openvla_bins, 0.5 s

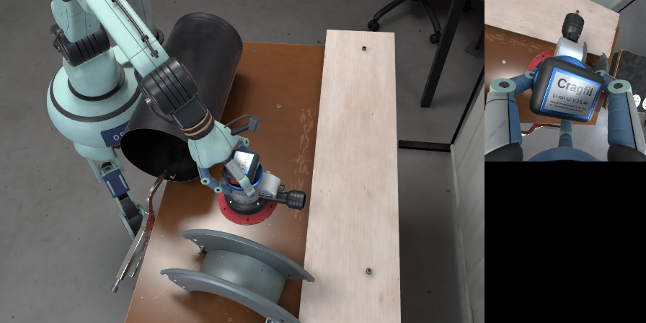R -5 41 975, 46 66 59, -43 75 -51, 59, tips 0 -46 147, 32 21 148, -24 16 147. Camera 1065, -8 -59 -81

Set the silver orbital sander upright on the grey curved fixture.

114 155 103 130 137 146 80 128 128 128 128 128 128 128 128 128
